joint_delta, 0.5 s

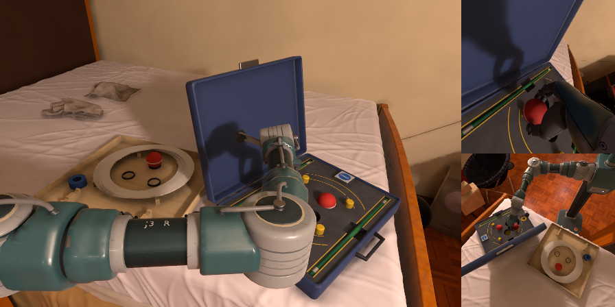R joints 88 86 -94 84 74 -51 29, 519 -570 116, -1 1 -100, 91 -42 -1, 53, tips 16 13 124, 24 81 126, 6 81 125, -10 42 57, -22 42 52. Torso joints 577. Base. Camera -179 -452 648, 85 2 -53, 5 -100 4

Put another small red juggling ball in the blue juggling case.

R469376507202656556270486t500507500i500497500m500496499r500500500l501499501 T503 B500500500
